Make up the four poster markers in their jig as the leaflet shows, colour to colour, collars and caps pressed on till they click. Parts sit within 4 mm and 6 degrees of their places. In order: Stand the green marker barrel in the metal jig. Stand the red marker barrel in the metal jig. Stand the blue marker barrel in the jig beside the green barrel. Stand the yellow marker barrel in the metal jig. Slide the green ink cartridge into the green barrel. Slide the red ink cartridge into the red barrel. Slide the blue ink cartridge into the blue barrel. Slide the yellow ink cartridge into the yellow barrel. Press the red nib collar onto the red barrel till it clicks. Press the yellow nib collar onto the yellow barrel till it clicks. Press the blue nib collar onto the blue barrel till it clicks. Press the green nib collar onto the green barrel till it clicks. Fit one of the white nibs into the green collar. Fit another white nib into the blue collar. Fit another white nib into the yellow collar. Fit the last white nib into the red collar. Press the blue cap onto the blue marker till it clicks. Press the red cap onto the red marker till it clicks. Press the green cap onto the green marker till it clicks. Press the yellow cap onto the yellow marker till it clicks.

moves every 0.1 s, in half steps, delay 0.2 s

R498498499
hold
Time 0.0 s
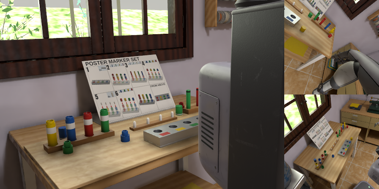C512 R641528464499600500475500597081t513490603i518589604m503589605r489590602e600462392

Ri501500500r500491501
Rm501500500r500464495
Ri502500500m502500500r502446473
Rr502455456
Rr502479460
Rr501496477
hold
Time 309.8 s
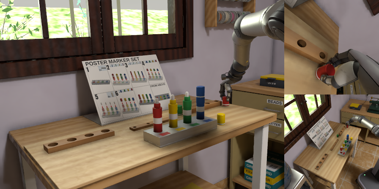C512 R599576574499600500475499597023t513520604i520556605m505556605r492534550e592494490

R498422495
R498406495
R498396495t501521494r500501499
R498390495
R492392489t501522493i499490497
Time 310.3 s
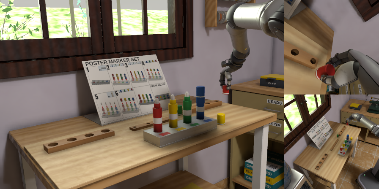C512 R598560573499600501475499597023t513520604i520555605m505556605r492535548e585485489

R478402473t502525491i499489496m500488495
R462416455500498500500t502526491i498488496m500487495
R448436436500494500500t502527490i498487496m500486494
R439456423498490499500
R434476416498486499500
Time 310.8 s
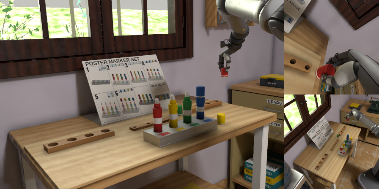C512 R594539569499600501475499597022t513521604i520555605m505556605r492536547e575472484

R432490415498484499500t503527490m499486494
R428498417498484499500
R428502417498484499500
R428502417498482499500
R431502416500482500500e462468444
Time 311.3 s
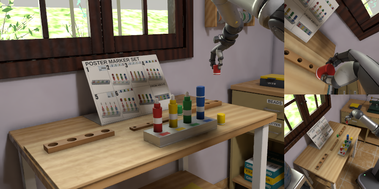C512 R580535551499600501465499594022t512521604i521555605m505556605r492536547e563459473

R431498416500484500500
R429496415500484500500
R428492417498484499500
R430492418498484499500
R432492419498484499500
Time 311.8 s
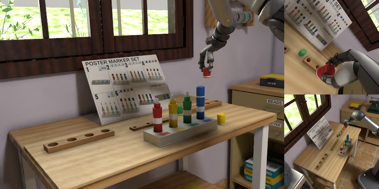C512 R565535533500600501454499589022t513521604i521555605m505556605r492536547e554451459

R433494417499484502500
R431496416499482502500
R431498416499482502500
R431498416498484499500e475492426
R431498416498484499500
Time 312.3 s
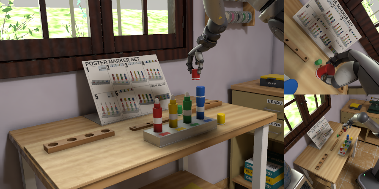C512 R550534516499600500443499582022t513521604i521555605m505556605r492536547e549445444

R429500415500484500500
R430500418500484500500
R433498420500484500500
R437498422499484502500
R437498422499484502500
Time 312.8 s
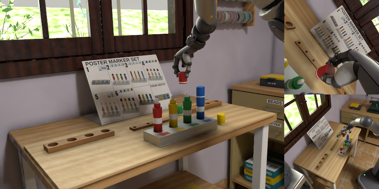C512 R535535498500600500434500575022t513521604i521555605m505556605r492536547e544444427

R436498424500484500500
R435500425500486500500
R440502430500488500500e517490455
R444502435e528476476
R451502443e533470493
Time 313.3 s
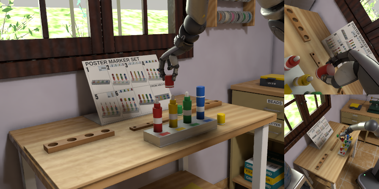C512 R523534483500600500426500567022t513521604i521555605m505556605r492536547e544444412

R458504451e527476500
R467512460t504526490e513490500
R479520471e494508495
R489524483e482520491
R497522492e478522491
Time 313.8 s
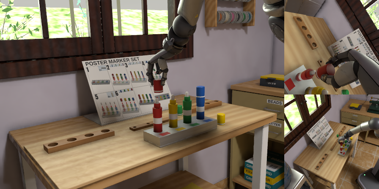C512 R512536470500600500424500565022t513521604i521555605m505556605r492536547e550440409

R499516497e482518495
Re489510499
R501502498t502520494i497489497m500489496
Rt501518495i497490497m500490496
hold
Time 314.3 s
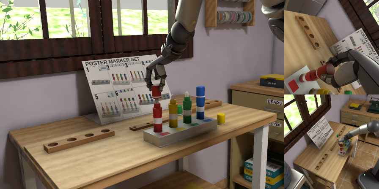C512 R511540469500600500424500565022t514521604i521556605m505556605r492536547e546443407

hold
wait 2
R503500499
hold
R503500499
hold
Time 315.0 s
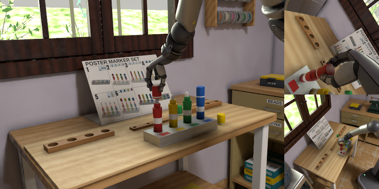C512 R511541469500600500424500565023t514520604i520556605m505556605r492536547e546443407

hold
Rt499519494i499490497
R502500501499500502500
R501502503
R501506503
R500510500499500502500
R499514497
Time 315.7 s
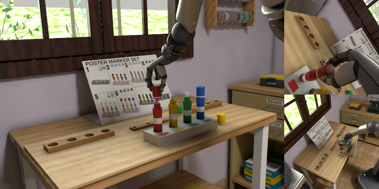C512 R511541470499600500424499565022t512521604i520555605m505556605r492536547e545444407

R502514496t502520494
R502514496t502521494i498490497m500489496
R501514498t502521493
R501514498t502522493i498489497
R501512498
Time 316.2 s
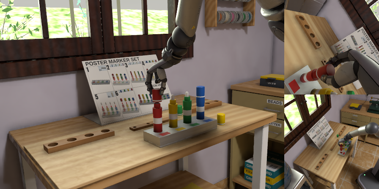C512 R511544470498600499424499565022t512521604i520555605m505556605r492536547e543447407

R501508498
R501504498
R501502498
R501502498
R501504498
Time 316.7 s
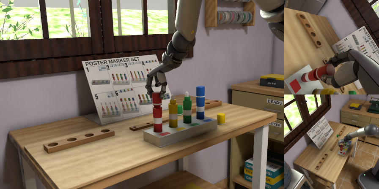C512 R511547470498600499424499565022t512521604i520555605m505556605r492536547e541449407

R501504498
R501504498
R501504498
R501504498
R501504498
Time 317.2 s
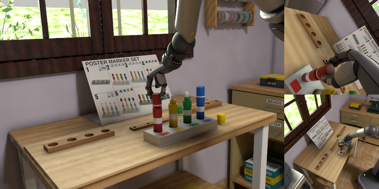C512 R511548470498600499424499565022t512521604i520555605m505556605r492536547e540451407

R501504498
R502504496
R502504496
R500506496t503523492i498488496m500488495
R499508497t503525491i498487495m500487495
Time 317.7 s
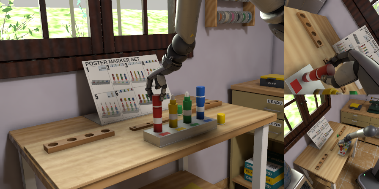C512 R511549470498600499424499565022t512521604i520555605m505556605r492536547e539452407

Rt503526490m500486494
R501508498
hold
R501510498
R500500500500500500500
hold
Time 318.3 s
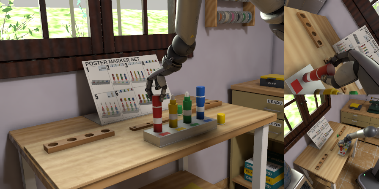C512 R511549470498600500424499565022t513521604i521555605m505556605r492536547e538453406

hold
R501500498
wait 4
R501498498
hold
R501496498t504525491i497488496m500487495
R501494498t503519495i498491498m500490497
hold
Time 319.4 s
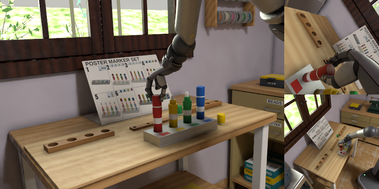C512 R511549470498600500424499565022t513521604i521555605m505556605r492536547e539452406

R501494498i498490497
R501494498
hold
hold
hold
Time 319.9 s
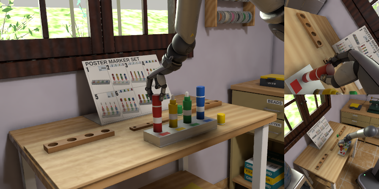C512 R511548470498600500424499565022t514520604i521555605m505555606r492536547e539452406

hold
R501500498
hold
R501502498
hold
R501502498
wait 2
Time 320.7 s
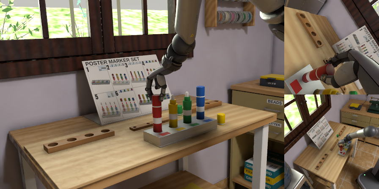C512 R511549470498600500424499565022t514520604i521555605m505555605r492536547e539452406

R501500498t500517496i498492498m500492497
Rt500507499i499497499m500497499
Rt500499500i500501500m500501500
Rt500498500i500502500m500502500
Rt500497500i500503500m500503500
Rt500496500i500504500m500504500
Rt500491500i500511500m500511500r500499503
Rt499492500i500511500m500511500r500499504
Ri499508500r500499504
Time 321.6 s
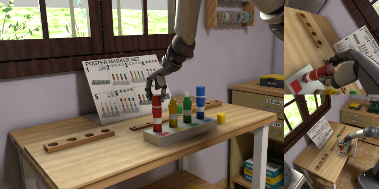C512 R511549470498600500424499565028t514517605i521558605m505558606r492536547e539452406

Rr500499505
Rr500499504
hold
Rr500500502
hold
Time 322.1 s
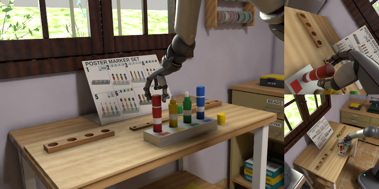C512 R511549470498600500424499565048t513509605i520569605m505570606r492534554e539452406

Rt500501500
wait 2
R501484498
R503470499
R507450504
R515442515m500499500
R523452542500504500500t500505500i500497500m500497499r500500499
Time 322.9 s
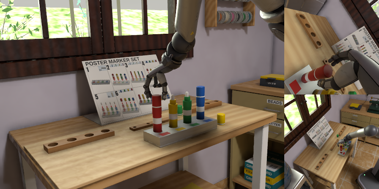C512 R511546470498600500424499565048t513509605i520569605m505570606r492534555e540451406

R534472570501506498500t500501500i500499500m500499500r500499500e516472565
R536490591501510498500r500499500
R537498601500510500500i500501500m500501500r500500501
R537500603500512500500
R537498601500512500500
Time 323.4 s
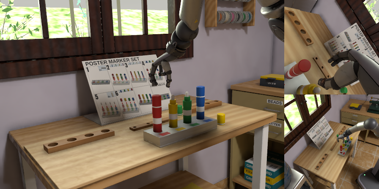C512 R516539483498600500427499568045t513511605i520568605m505568606r492533555e545443416

R538500599501512498500
R538502599501512498500
R537504601501512498500
R537504601502512501500
R537504598502510501500
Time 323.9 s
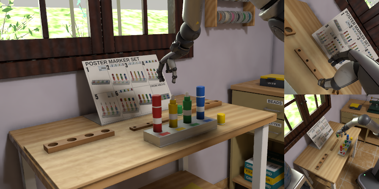C512 R524540505499600499433500574046t513510605i520568605m505569605r492534556e545444435

R538502596502510501500
R539500597501512498500
R541500598501512498500
R539508597501512498500
R536520591502512501500
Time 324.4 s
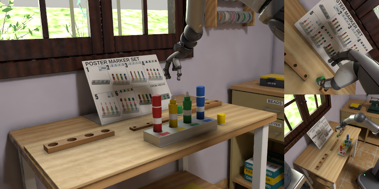C512 R531541527499600499439500579046t513510605i520568605m505569605r492534556e548450451

R530546577502510501500
R524570558502510501500
R517586536
R510590519e513560545
R508588506
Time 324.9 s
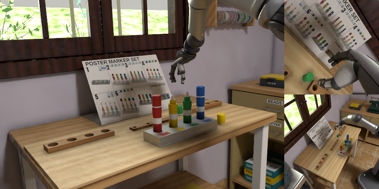C512 R538550545499600499446500584046t513510605i520568605m505569605r492534556e552460466

R505582503
R503568499
R501556498
R499540497
R499528497
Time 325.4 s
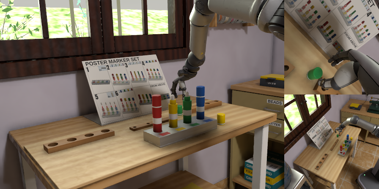C512 R539568547499600500446500584046t513510605i520568605m505569605r492534556e555472474

R499514497
hold
hold
hold
R499506497t500501500
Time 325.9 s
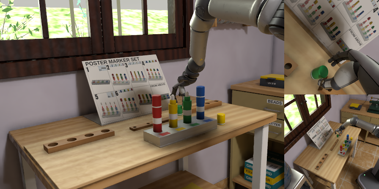C512 R539573547499600500446500584046t513510605i520568605m505569605r492534556e555476476

R497516496i500499500m500499500
R497524496
R497528496
R499526497
R501520498
R501512498
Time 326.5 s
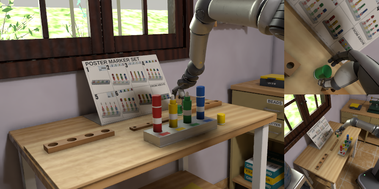C512 R538577547499600500446500584044t513511605i520568605m505568605r492534556e556479477

hold
hold
hold
Rt500504500i500496500m500496500
Ri500495500m500495500
Rt500505500i500495500m500495500
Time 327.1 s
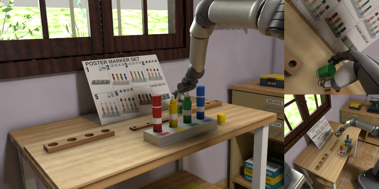C512 R538580546499600500446500584044t513511605i520568605m505568605r492534556e556481478

Rt500504500i500495500m500495500
Rt500505500i500495500m500495500
Rt500505500i500495500m500495500
Rt500505500i500495500m500495500
Rt500505500i500494500m500495500
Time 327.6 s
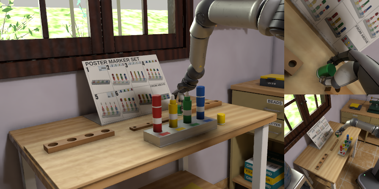C512 R538580547499600500446500584033t513516605i520561605m505561605r492534556e556481478

Rt500505499i500497499m500498499r500500499
Rt501516496i499493498m500494498r500500498
Rt502527490i498489496m500490495r500500497
Rt503529489i498486496m499488495
Rt503529489i498484495m499486494r500500498
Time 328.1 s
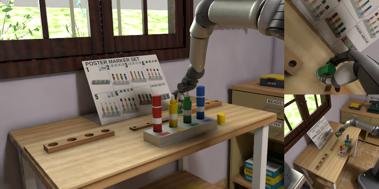C512 R538580546499600500446500584025t513520605i520557605m505557605r492534555e556481478

Rt503527490r500500498
Rr500500498
R501492498r500500498
R501484498
R501470498t503528489m500487495r500500498
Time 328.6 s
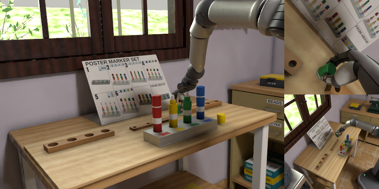C512 R538580546499600500446500584022t513522604i520557605m505556605r492534552e556481478

R501458498
R501446498
R501436498r500501498
R498424499
R496412498
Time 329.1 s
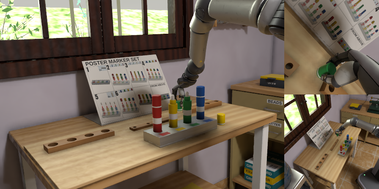C512 R538575547499600500446500584022t513522604i520557605m505556605r492534549e555477476

R499402497
R501398494r500501499
R502398488499498497500
R500402475499496497500e485446451
R498412456500494500500e486444445
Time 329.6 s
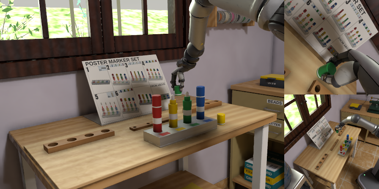C512 R538557547499600500446499584022t513522604i520557605m505556605r492535548e554465470

R500428435
R502448418500496500500
R504466405500496500500
R504482398500494500500
R500492396498494499500e498458436
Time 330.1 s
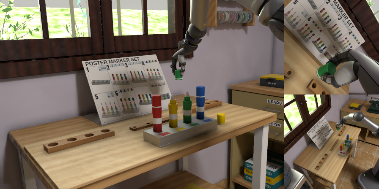C512 R538538539499600500444499583022t513522604i520557605m505556605r492536547e552451458

R500498396498494499500
R503500395
R503498395500496500500
R505496401500496500500
R504496410498494499500
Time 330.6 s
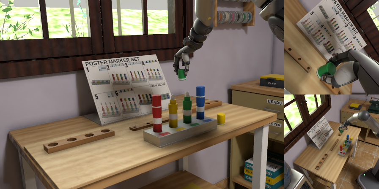C512 R539535517499600500441499581022t513522604i520557605m505556605r492536547e552441443

R505498421498496499500
R503502434
R500508444
R498516456
R500524470
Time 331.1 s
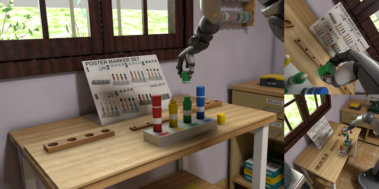C512 R540535496499600500438500579022t513522604i520557605m505556605r492536547e550438428

R501526485
R501524494
R502516496
R502508496
hold
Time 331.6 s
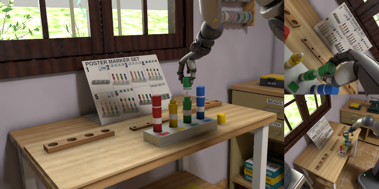C512 R540540491500600500438500579022t513522604i520557605m505556605r492536547e546442425

hold
hold
hold
R499502497
R500506496502500505500
R500510496
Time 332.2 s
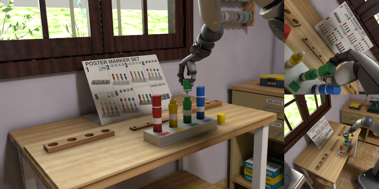C512 R540541490500600500438500579022t513522604i520557605m505556605r492536547e545443425

R499512497
R499512497
R499512497
R499512497
R500512500
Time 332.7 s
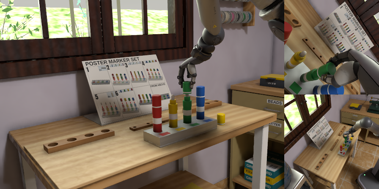C512 R539543490497600500438498579022t513522604i520557605m505556605r492536547e543445426

R500512500
R500512500
R499510497
R499506497
R502504496
